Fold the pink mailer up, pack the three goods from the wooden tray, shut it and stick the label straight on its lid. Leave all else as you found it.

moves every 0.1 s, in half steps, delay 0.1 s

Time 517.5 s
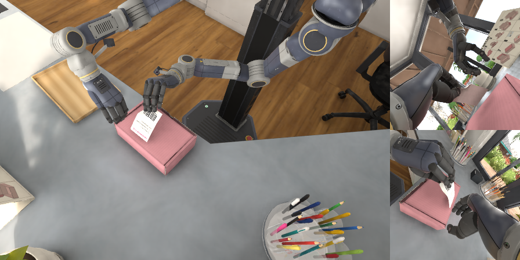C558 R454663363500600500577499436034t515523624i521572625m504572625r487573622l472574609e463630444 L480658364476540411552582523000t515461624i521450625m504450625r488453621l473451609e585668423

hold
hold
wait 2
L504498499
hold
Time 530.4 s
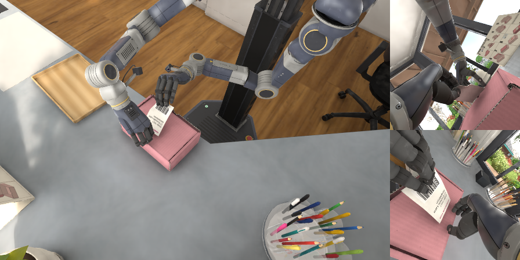C558 R475677351500600500577500436035t515522624i521572625m504572625r487573622l472574609e471638439 L489662373475540412552582522000t516462623i521449625m504451624r488453622l473451610e594673413

L498490494
L497494497m500501500
Rt500500501m500502501 L499496498t500499500
Li500501500
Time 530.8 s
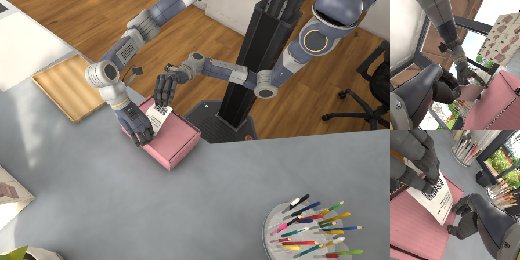C558 R475677351500600500577500436035t515522624i521572625m503572625r487573622l472574609e471638439 L489661372475540412552582522000t516463624i521450625m504451624r488453622l473451610e594673414

Lm500501500
Rm500501501 Lt500499500
R503500500 Li500501500m500501500
R503492500 Lt500498500m500501500
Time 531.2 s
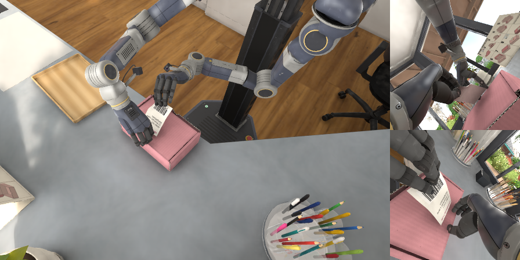C558 R475677352500600500577500436035t515522625i521572625m504572626r487573622l472574609e470638438 L488661372475540412552582522000t516463624i521450625m504452625r488453622l473451610e593673414

R502480499 L500500500
R497470497501500502500m500499500 L496498498i500502499m500502500
R497472497m500499499 L492498497501500502500t500497499
R500480497 L489502494504500505500
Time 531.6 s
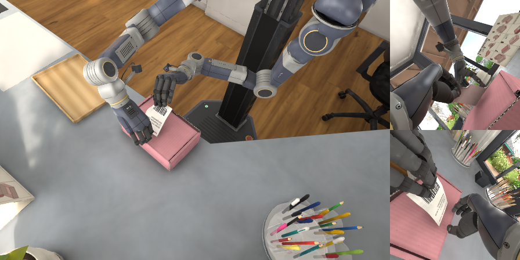C558 R474673351499600501577501436035t515522625i521572625m504573626r487573622l472574609e470636437 L487660372475540412552582523000t516463624i521450625m504453625r488453622l473451610e592672414

R503486500 L489504494504500505500t500496499i499502500
R504492502 L492506497t500495498i499503499
R503494503 L497508497
L502510499i500504498m500502499
